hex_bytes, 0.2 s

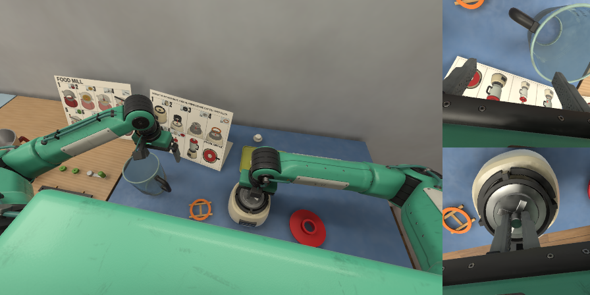R 113 595 222, 0 100 0, 97 0 -24, 15. L -212 520 332, 0 100 0, -98 0 20, 110. Base. Head 12 54. Camera 1568, 0 82 58, 100 0 0

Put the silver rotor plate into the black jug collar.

8037FC83E800800800FFF800800800800800800000800800800800800
